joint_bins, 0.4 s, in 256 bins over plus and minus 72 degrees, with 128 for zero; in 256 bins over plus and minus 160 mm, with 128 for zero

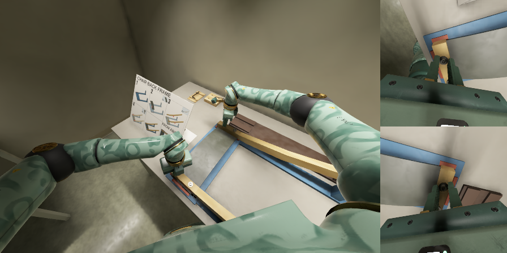R joints 77 38 -93 58 -120 84 -65, 567 -339 70, 0 0 -100, 89 -46 0, 20. L joints 72 9 -98 99 -146 100 69, 347 -22 73, 0 0 -100, 12 -99 0, 19. Torso joints 377. Base. Head -14 49. Camera 129 -20 611, 64 -16 -75, -25 -97 0

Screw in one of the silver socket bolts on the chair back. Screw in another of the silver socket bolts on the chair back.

131 128 122 128 134 125 64 44 126 128 130 128 125 131 193 44 128 128 128 128 128 128
